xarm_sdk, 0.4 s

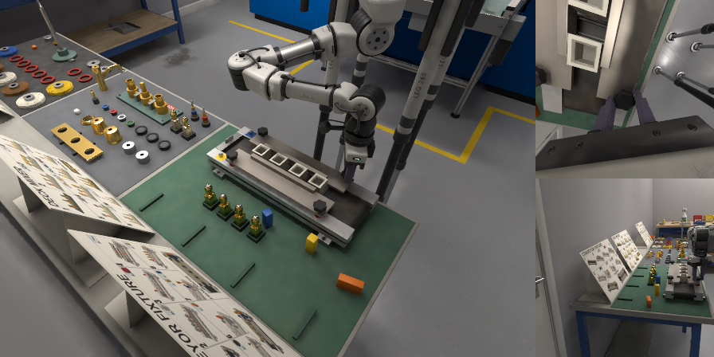R 515 129 100, 0 0 -100, -88 -47 0, 32. Base. Camera 1120 323 715, -54 -42 -73, -61 79 0
arm.set_servo_cartesian([515.5, 129.4, 100.0, -179.9, 0.1, -61.8])
arm.set_gripper_position(250)
base.move(0.0, 0.0, 0.0)

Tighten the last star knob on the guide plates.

arm.set_servo_cartesian([516.3, 128.2, 100.1, -179.8, 0.0, -58.8])
arm.set_gripper_position(379)
base.move(-0.1, -0.1, 0.0)
